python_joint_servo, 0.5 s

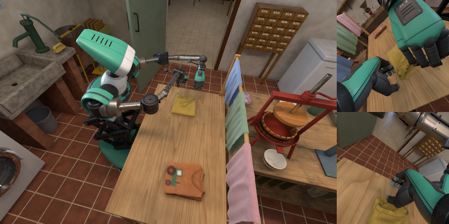R joints 105 -12 -85 64 92 -59 -5, 468 285 907, 0 0 -100, 17 99 0, 31, tips 15 24 124, 21 70 125, 4 70 125, -12 70 122, -27 72 109. L joints 95 49 -65 61 112 -94 -75, 600 297 909, 0 0 -100, -1 100 0, 30, tips 15 -24 124, 21 -70 125, 4 -69 125, -12 -70 122, -27 -72 109. Torso joints 156. Base. Camera 566 -710 1732, -11 64 -76, 97 23 5
right.servo_j([1.840, -0.214, -1.477, 1.114, 1.604, -1.022, -0.085])
right.gripper.move(0.031)
right.move_thumb(0.015, 0.024, 0.124)
right.move_index(0.021, 0.070, 0.125)
right.move_middle(0.004, 0.070, 0.125)
right.move_ring(-0.012, 0.070, 0.122)
right.move_little(-0.027, 0.072, 0.109)
left.servo_j([1.650, 0.853, -1.135, 1.060, 1.959, -1.643, -1.315])
left.gripper.move(0.030)
left.move_thumb(0.015, -0.024, 0.124)
left.move_index(0.021, -0.070, 0.125)
left.move_middle(0.004, -0.069, 0.125)
left.move_ring(-0.012, -0.070, 0.122)
left.move_little(-0.027, -0.072, 0.109)
torso.move(0.156)
base.move(0.000, 0.000, 0.000)

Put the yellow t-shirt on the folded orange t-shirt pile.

right.servo_j([1.838, -0.214, -1.476, 1.113, 1.605, -1.021, -0.088])
right.gripper.move(0.030)
right.move_index(0.021, 0.069, 0.125)
right.move_ring(-0.012, 0.070, 0.121)
right.move_little(-0.028, 0.072, 0.110)
left.servo_j([1.650, 0.850, -1.136, 1.055, 1.959, -1.644, -1.318])
left.move_index(0.021, -0.069, 0.125)
left.move_middle(0.004, -0.070, 0.125)
left.move_ring(-0.013, -0.070, 0.122)
base.move(-0.007, 0.053, -0.086)
